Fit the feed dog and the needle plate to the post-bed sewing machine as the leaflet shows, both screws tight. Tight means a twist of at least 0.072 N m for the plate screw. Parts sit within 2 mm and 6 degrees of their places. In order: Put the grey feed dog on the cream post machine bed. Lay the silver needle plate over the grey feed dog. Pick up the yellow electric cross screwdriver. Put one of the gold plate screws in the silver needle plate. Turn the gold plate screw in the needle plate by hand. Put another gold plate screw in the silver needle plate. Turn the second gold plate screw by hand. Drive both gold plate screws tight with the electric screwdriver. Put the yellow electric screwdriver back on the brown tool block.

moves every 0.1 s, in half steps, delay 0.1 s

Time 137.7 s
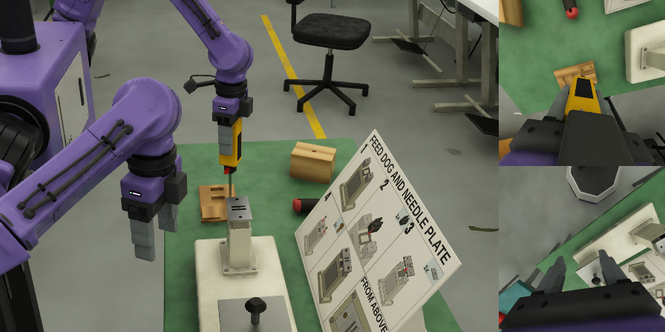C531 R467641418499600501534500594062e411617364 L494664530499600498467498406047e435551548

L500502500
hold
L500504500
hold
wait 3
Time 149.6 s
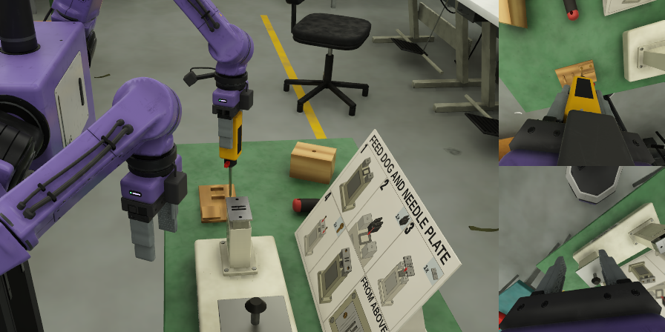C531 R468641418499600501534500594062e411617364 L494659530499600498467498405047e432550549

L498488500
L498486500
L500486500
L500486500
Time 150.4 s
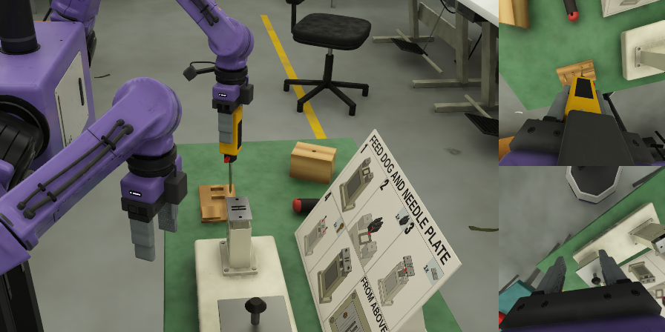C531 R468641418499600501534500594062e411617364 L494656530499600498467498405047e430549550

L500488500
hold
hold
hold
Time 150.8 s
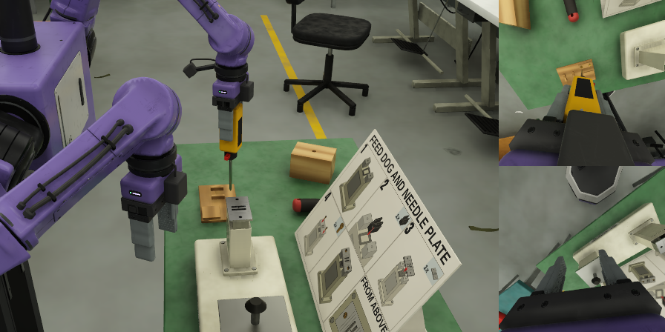C531 R468641418499600501534500594062e411617364 L494655530499600498467498405047e430548550

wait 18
L500502502
L500506502
L500512502
L500516498502500500500
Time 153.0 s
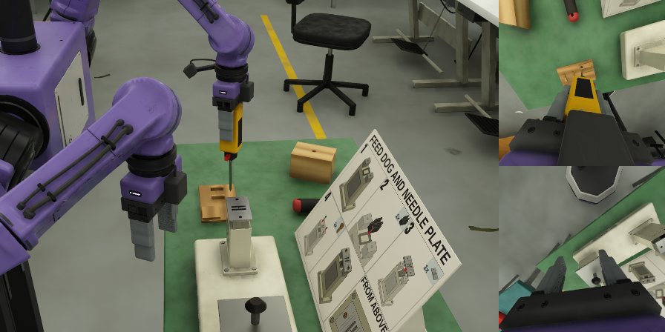C531 R467641418499600501534500594062e411617364 L494656530499600498467498406047e430549550

L500520498
L500522498
L500522498502500500500
L500520500
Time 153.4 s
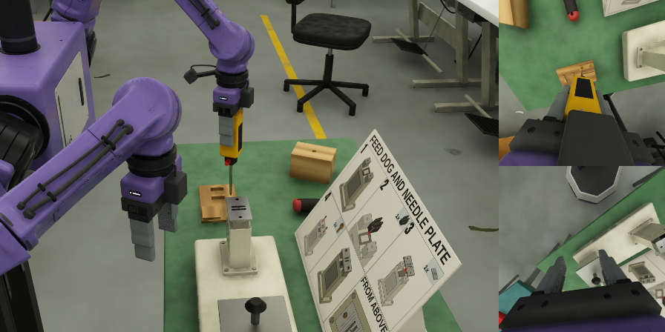C531 R468641418499600501534500594062e411617364 L494659530499600499467499406047e432550549

L500516500
L500510500
hold
hold
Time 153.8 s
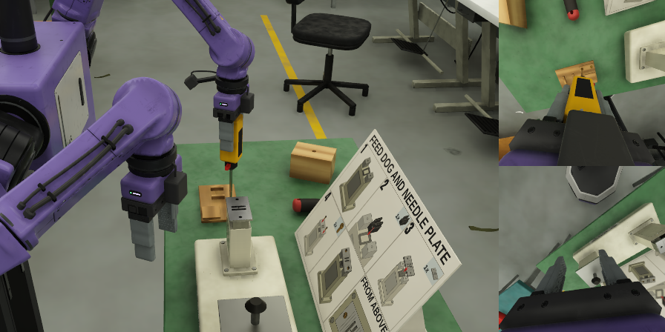C531 R468641418499600501534500594062e411617364 L494662530499600500467499405047e434551548

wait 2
L498500500
L498502502
hold
L498502502
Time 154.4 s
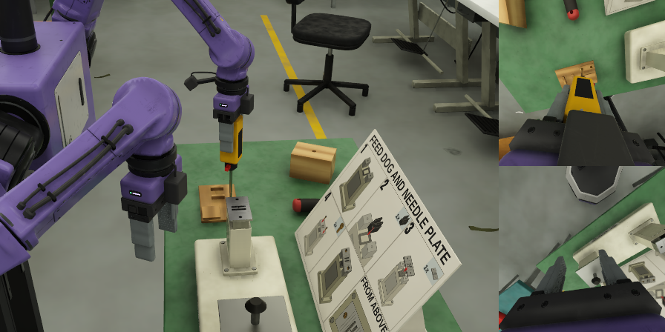C531 R468641418499600501534500594062e411617364 L494662530499600500467499405047e434551548

L498502500
hold
hold
L500500500
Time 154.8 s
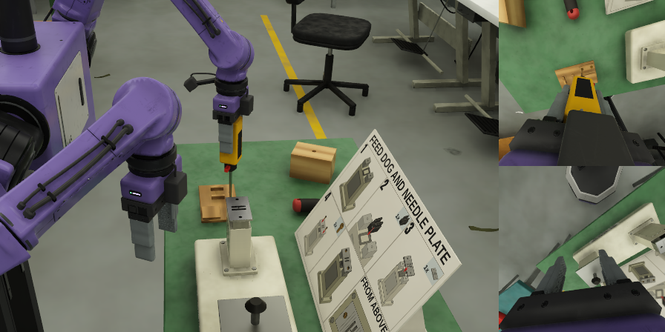C531 R468641418499600501534500594062e411617364 L494663530499600500467499405047e434551548

hold
L500502502
hold
L500502500
hold
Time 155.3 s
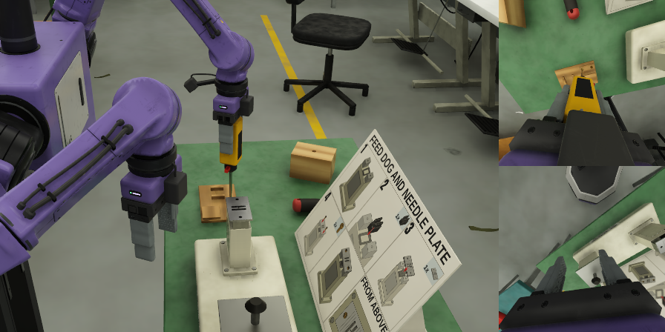C531 R468641418499600501534500594062e411617364 L494663530499600500467499405047e435551548

L500502500
hold
L498502500
L498502500
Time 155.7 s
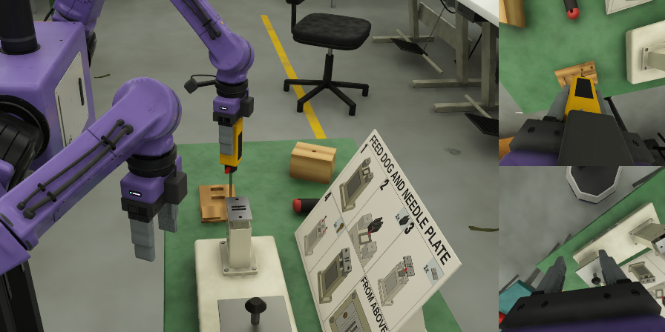C531 R468641418499600501534500594062e411617364 L494664530499600500467499405047e435551548

L498502500
L498504500
hold
L500498500
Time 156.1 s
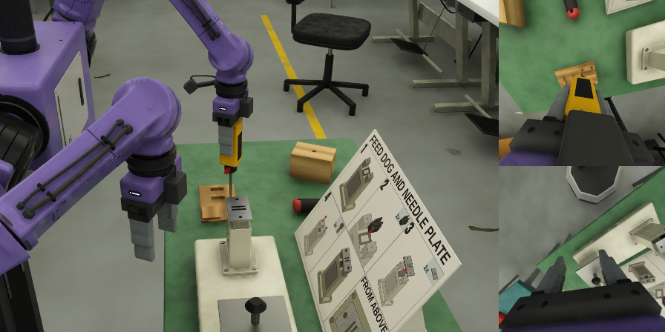C531 R467641418499600501534500594062e411617364 L494664530500600500467499405047e435551548

hold
hold
hold
hold
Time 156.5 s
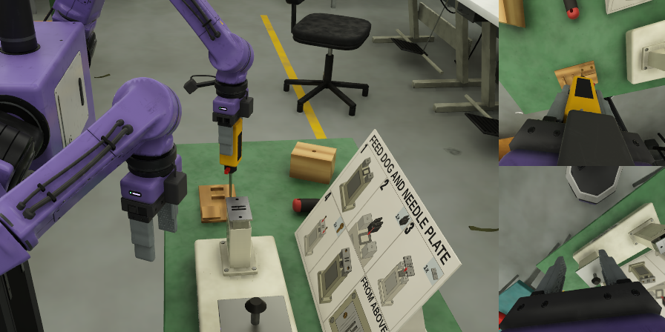C531 R468641418499600501534500594062e411617364 L494664530499600500467499405047e435551548

hold
hold
L500496500
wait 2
L500494500
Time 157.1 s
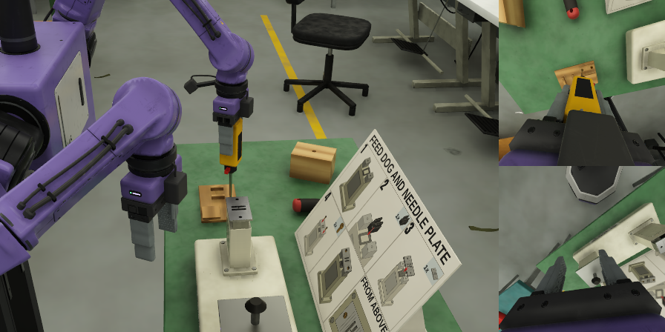C531 R468641418499600501534500594062e411617364 L494664530499600500467499405047e435551548

hold
L500492500
L500492500
L498492500
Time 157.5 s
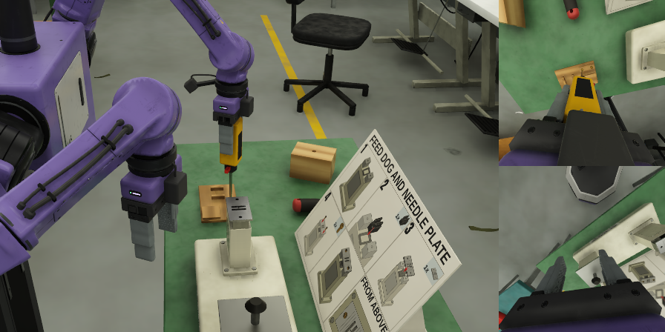C531 R468641418499600501534500594062e411617364 L494663530499600500467499405047e435551548

L498492500
L498492500
L500492500
L502492500
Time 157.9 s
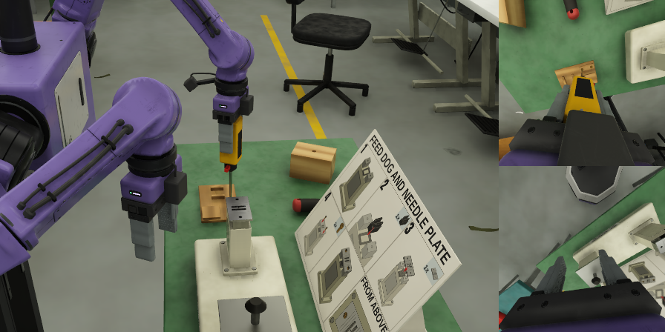C531 R468641418499600501534500594062e411617364 L494662530499600500467499405047e434551548

L502492500
L500492500
L498490502
L498490502
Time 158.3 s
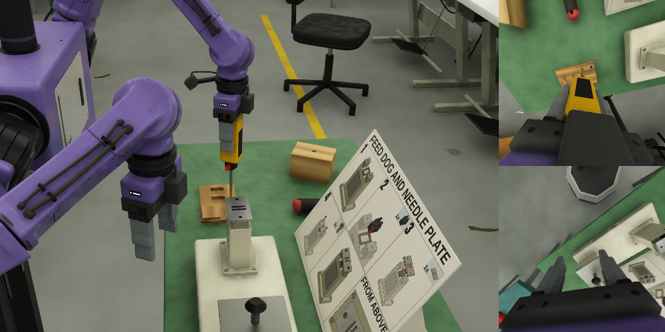C531 R468641418499600501534500594062e411617364 L494661530499600500467499405047e434550548

L498490500
L500492500
L500492500
hold
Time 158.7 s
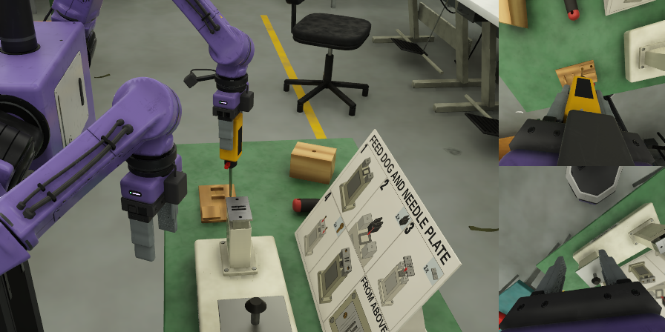C531 R467641418499600501534500594062e411617364 L494660530499600500467499405047e433550548

hold
hold
hold
R501500514500500500503 L502484506
